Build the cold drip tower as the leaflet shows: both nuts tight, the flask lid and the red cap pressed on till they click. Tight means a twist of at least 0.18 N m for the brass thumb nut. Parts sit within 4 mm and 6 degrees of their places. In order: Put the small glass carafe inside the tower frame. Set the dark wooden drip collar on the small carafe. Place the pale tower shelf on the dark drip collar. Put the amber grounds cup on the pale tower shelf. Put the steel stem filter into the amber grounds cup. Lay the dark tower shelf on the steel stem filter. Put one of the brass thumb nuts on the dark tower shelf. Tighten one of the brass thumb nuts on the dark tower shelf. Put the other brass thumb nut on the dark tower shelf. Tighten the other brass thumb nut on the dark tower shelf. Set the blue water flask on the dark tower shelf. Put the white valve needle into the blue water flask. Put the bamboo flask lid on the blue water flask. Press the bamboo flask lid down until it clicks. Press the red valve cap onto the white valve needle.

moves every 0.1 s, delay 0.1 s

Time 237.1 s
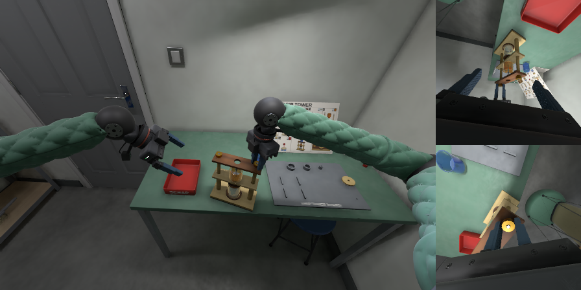C540 R537617357499600500545501410027e655595328 L472601350564575517491485599109e324578288

R500498499501500500496
hold
R500498499500500500496
hold
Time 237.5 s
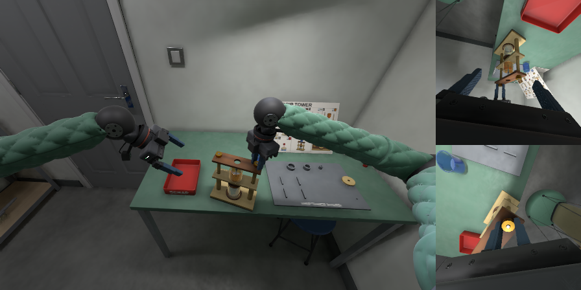C540 R537617357499600500545501411025e655595328 L472601350564575517491485599109e324578288

hold
hold
R500498499500500500505
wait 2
R500498499500509500500
R500498499500525500500
R500498499500537500500
R500498499500541500500
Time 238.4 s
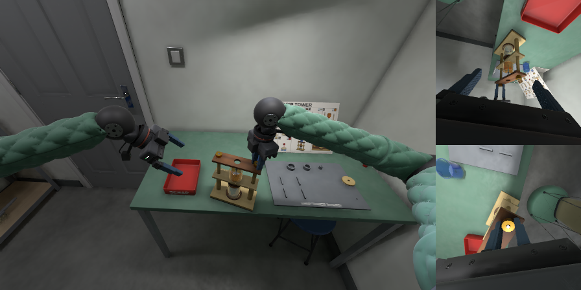C540 R537617357499600500530501405025e655596328 L472601350564575517491485599109e324578288

R500498499500542500500
R501498499500542500500
R501498499500542500500
R501498499500542500500
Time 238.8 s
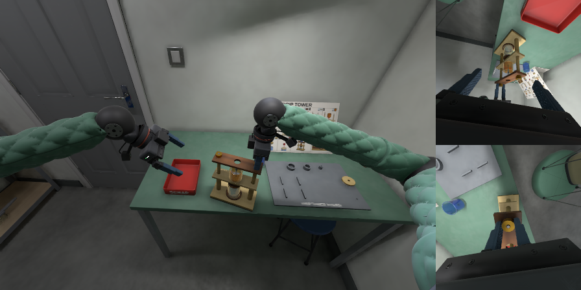C540 R537617357499600501479501402025e655598328 L472601350564575517491485599109e324578288

R500498499500541500500
R500498499500542500500
R500498499500542500500
R500498499500542500500
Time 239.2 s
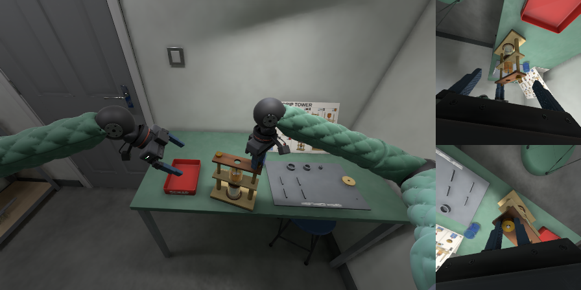C540 R537617357500600501422501437025e654600328 L472601350564575517491485599109e324578288

R500498499500541500500
R500498499500542500500
R500498499500541500500
R500498499500542501500
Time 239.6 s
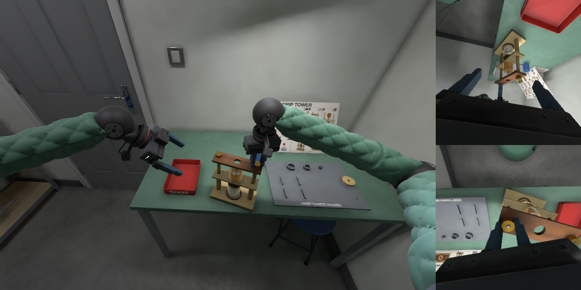C540 R537617357501600501400501491025e652602328 L472601350564575517491485599109e323578288

R501498499500542501500
R501498499500542500500
R500498499500542500500
R500498499500541500500
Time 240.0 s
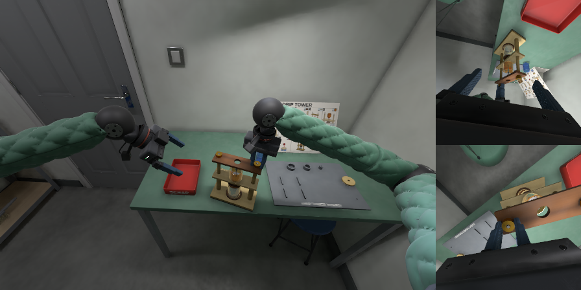C540 R538617357501600500413501550025e651605327 L472601350564575517491485599109e324578288

R500498499500541500500
R501498498500533500500
R501498499500517500500
hold
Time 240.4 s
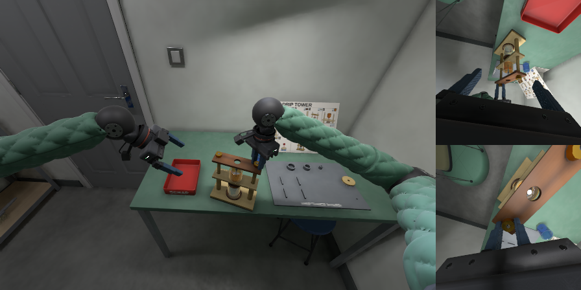C540 R538617357501600500452501588025e650608327 L472601350564575517491485599109e324578288

R500498499500501500500
hold
hold
R500499499500500500514
hold
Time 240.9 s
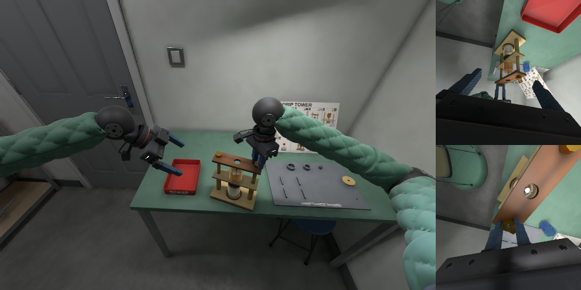C540 R538617357501600500456501590025e649608327 L472601350564575517491485599109e324578288

hold
hold
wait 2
R501498499500490500500
R500498499500471500500
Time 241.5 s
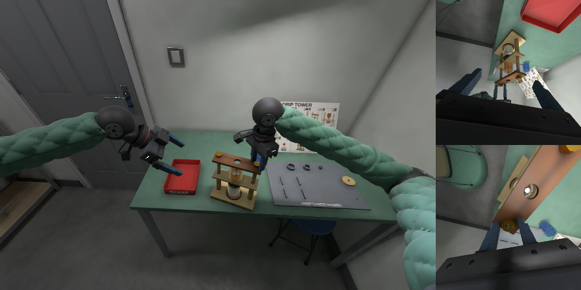C540 R538617357501600500456501590039e649608327 L472602350564575517491485599109e324578288

R500499499500457500500
R500499498500452500500
R500499498500452500500
R500499499500452500500
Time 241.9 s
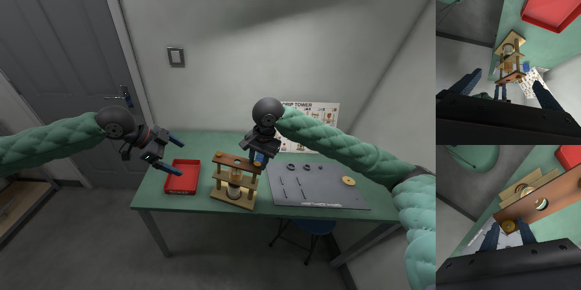C540 R538617357501600500422501563039e651606328 L472602350564575517491485599109e324578288

R500498499501451500500
R500498499500452501500
R500499499500452500500
R500499499500453500500
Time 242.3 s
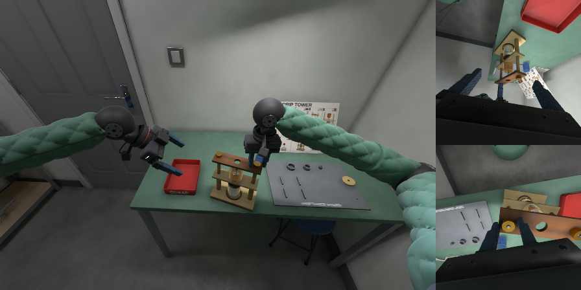C540 R538617357500600501401501490039e652603327 L472602350564575517491485599109e324578288

R500499499500452500500
R500498499500452500500
R500499499500451500500
R500499499500451500500
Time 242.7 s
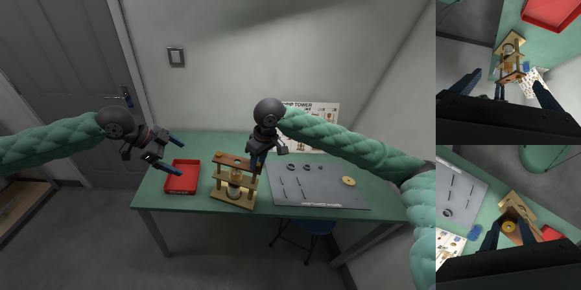C540 R537617357500600501429501430039e654600327 L472602350564575517491485599109e324578288

R500499499500451500500
R499498499501451500500
R500498499501452500500
R500498498500452500500
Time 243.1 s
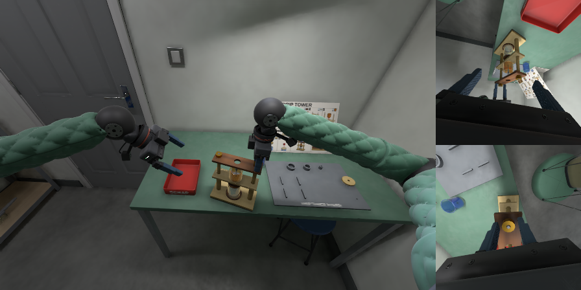C540 R537617357499600501491501400039e654598327 L472601350564575517491485599109e324578288

R501499498500459500500
R500499499500477500500
hold
R500498500500499500500
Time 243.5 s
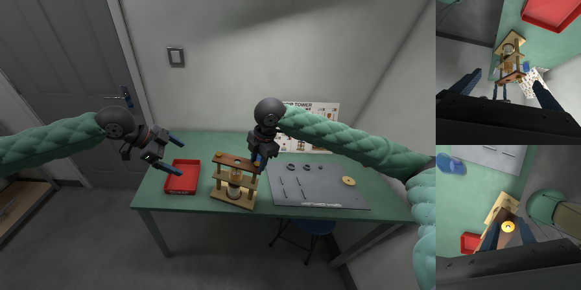C540 R537617357499600500543501410039e655597327 L472601350564575517491485599109e324578288

hold
hold
hold
R500499498500500500496
hold
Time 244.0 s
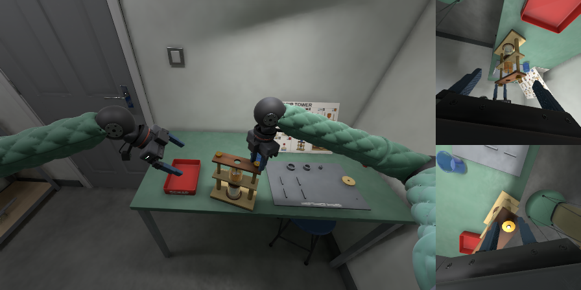C540 R537617357499600500545501411039e655597328 L472601350564575517491485599109e324578288

R500499499
R500499499500500500496
hold
R500499499500500500496
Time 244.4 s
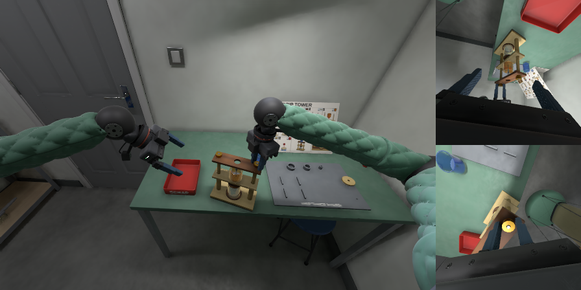C540 R537617357499600500545501411031e655597328 L472601350564575517491485599109e324578288

hold
R500498499500500500496
hold
R500498499501500500496
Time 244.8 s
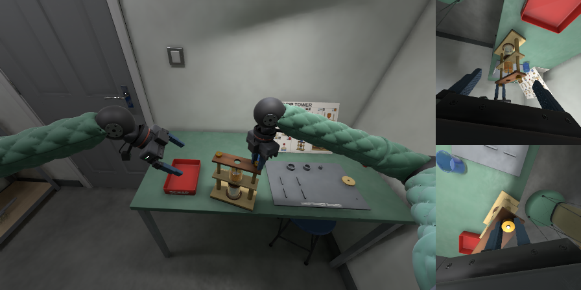C540 R537617357499600500545500411026e655597328 L472601350564575517491485599109e323578288

hold
R500498499500501501496
hold
R500498499500500500500
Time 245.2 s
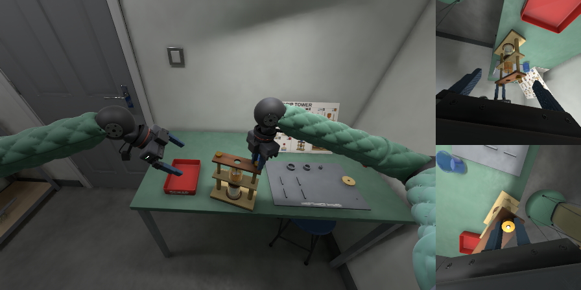C540 R537617357499600500545501410025e655597327 L472601350564575517491485599109e324578288

hold
hold
hold
R500498499500506500505
R500498499500521500500
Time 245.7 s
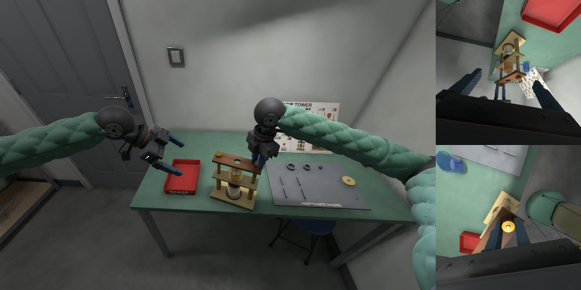C540 R537617357499600500544501410025e655597327 L472601350564575517491485599109e324578288

R500498499500535500500
R500499499500542500500
R500499499500543500500
R501499499500542500500
